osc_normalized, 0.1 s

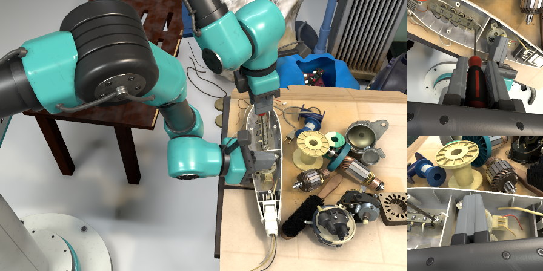R 734 34 59, 96 14 -24, 15 -99 2, 0. L 711 95 187, 16 -1 -99, 22 -97 5, 21. Camera 579 -504 807, 1 64 -77, 100 -2 0

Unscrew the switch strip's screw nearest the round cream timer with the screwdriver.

[0.000, 0.000, 0.000, 0.000, 0.000, 0.000, 1.00, 0.002, 0.000, -0.005, 0.000, 0.000, 0.000, 1.00]
